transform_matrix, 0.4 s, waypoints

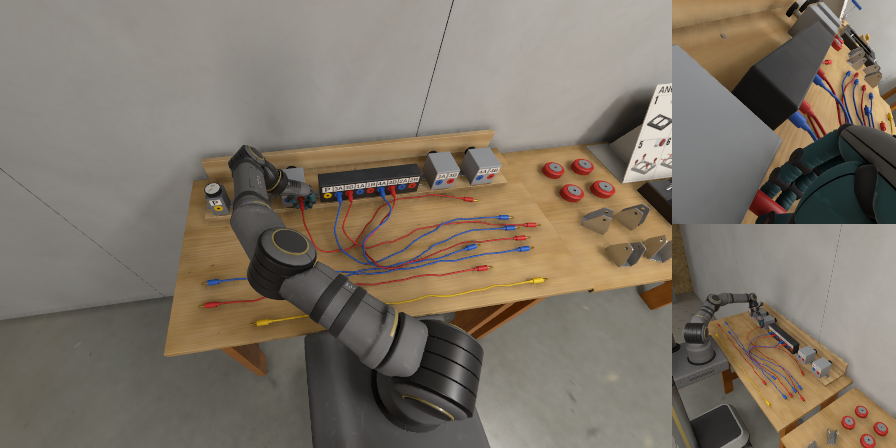R 540 164 907, 5 -1 -100, -7 -100 0, 8, tips 11 28 105, 21 47 106, 6 49 105. Base. Head -9 55. Camera 11 149 1552, 57 -9 -82, -15 -99 0
matrix: 0.996 -0.066 0.052 0.540 -0.065 -0.998 -0.007 0.164 0.053 0.004 -0.999 0.907; gripper: 0.008; thumb: 0.011 0.028 0.105; index: 0.021 0.047 0.106; middle: 0.006 0.049 0.105
base: 0.000 0.000 0.000
head: -0.151 0.958

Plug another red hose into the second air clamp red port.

matrix: 0.996 -0.066 0.061 0.551 -0.067 -0.998 -0.001 0.165 0.061 -0.003 -0.998 0.906; gripper: 0.000; thumb: 0.016 0.050 0.097; index: 0.018 0.035 0.101; middle: 0.005 0.038 0.100
head: -0.150 0.958
